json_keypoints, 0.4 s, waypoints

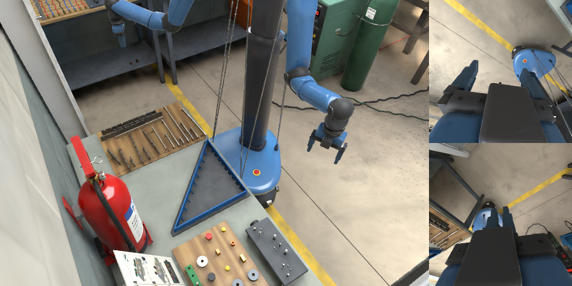R 194 -682 208, 0 0 -100, -77 -64 0, 13. L 344 503 232, 0 0 -100, 0 -100 0, 94. Base. Camera 1170 594 1154, -53 -38 -76, -56 83 -2
{"right": {"points": [194.2, -682.2, 327.9, 206.9, -671.5, 207.9, 181.4, -692.9, 207.9]}, "left": {"points": [344.1, 503.5, 352.2, 344.0, 446.4, 232.2, 344.0, 560.4, 232.1]}, "base": [0.0, 0.0, 0.000]}

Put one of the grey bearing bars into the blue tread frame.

{"right": {"points": [193.7, -681.7, 327.5, 206.6, -671.0, 207.6, 181.1, -692.4, 207.5]}, "left": {"points": [343.3, 502.9, 352.6, 343.3, 445.9, 232.6, 343.3, 559.9, 232.6]}, "base": [25.7, 68.1, 0.225]}
